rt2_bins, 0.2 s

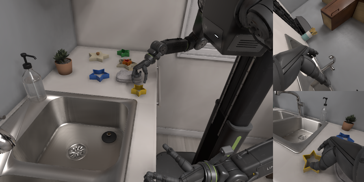R 375 -114 979, 0 53 -85, 100 -1 0, 28, tips 13 11 105, 12 67 105, 5 37 62, -8 34 55, -18 32 50. L 346 410 1072, 84 -51 17, -52 -86 -3, 81, tips 13 10 103, 18 -89 104, 3 -89 105, -11 -90 102, -24 -88 86. Base. Camera 427 674 1472, -4 -82 -58, -100 2 5

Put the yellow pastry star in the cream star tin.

0 128 128 127 128 128 128 160 128 126 128 128 130 128 128 128 128 128 128 128 128 128 128 128 128 128 128 128 128 0 128 128 128 128 128 128 128 128 128 128 128 128 128 128 128 128 128 128
